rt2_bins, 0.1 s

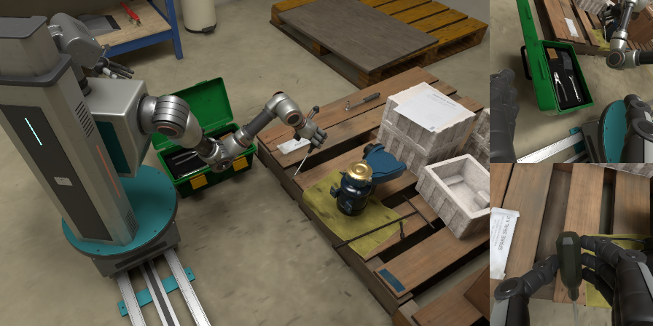R 365 -732 322, 31 -49 -82, -64 -74 20, 21, tips 0 -21 145, 23 17 147, 0 18 147, -23 18 147. L 487 96 489, -3 -86 -51, -87 -23 43, 126, tips 0 76 145, 23 -74 147, 0 -74 147, -23 -74 147. Base. Camera -806 -661 1399, 68 13 -72, 15 -99 -4

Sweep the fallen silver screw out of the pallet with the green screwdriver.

0 121 139 128 125 144 150 243 128 128 128 128 128 128 128 128 128 128 128 128 128 128 128 128 128 128 0 128 128 128 128 128 128 128 128 128 128 128 128 128 128 128
